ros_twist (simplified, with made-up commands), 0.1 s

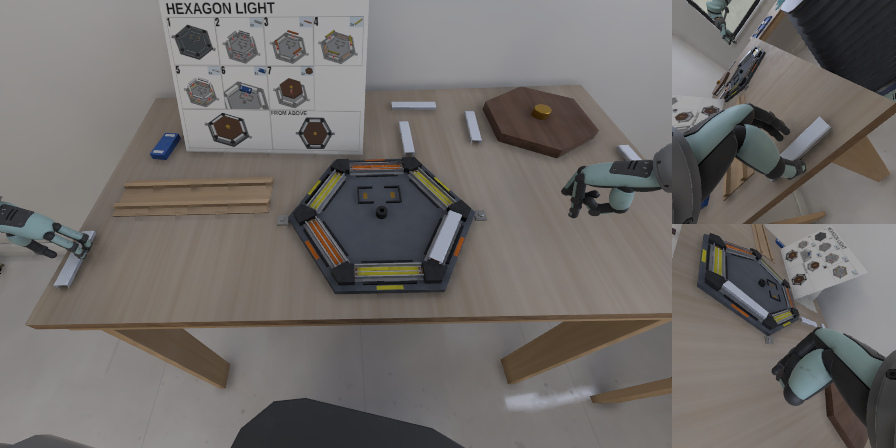R 516 -276 100, 0 -1 -100, 53 85 -1, 0, tips 18 37 67, 15 38 104, 5 37 62. L 321 563 28, 0 0 -100, -24 97 0, 42, tips 13 -12 104, 18 -66 105, 3 -67 105. Base. Head 12 46. Camera 143 18 495, 57 14 -81, 21 -98 -3

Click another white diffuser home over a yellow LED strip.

right_twist: {linear: {x: 0.000, y: 0.000, z: 0.000}, angular: {x: 0.00, y: 0.00, z: 0.00}}
right_gripper: {position: 0.000}
right_thumb: {thumb_x: 0.000, thumb_y: 0.000, thumb_z: 0.000}
right_index: {index_x: 0.000, index_y: 0.000, index_z: 0.000}
right_middle: {middle_x: 0.000, middle_y: 0.000, middle_z: 0.000}
left_twist: {linear: {x: 0.007, y: -0.007, z: -0.019}, angular: {x: 0.00, y: 0.00, z: 0.00}}
left_gripper: {position: 0.039}
left_thumb: {thumb_x: -0.002, thumb_y: -0.034, thumb_z: 0.000}
left_index: {index_x: 0.001, index_y: 0.023, index_z: 0.000}
left_middle: {middle_x: 0.000, middle_y: 0.011, middle_z: 0.000}
cmd_vel: {linear: {x: 0.000, y: 0.000}, angular: {z: 0.00}}
head: {pan: 0.00, tilt: 0.00}
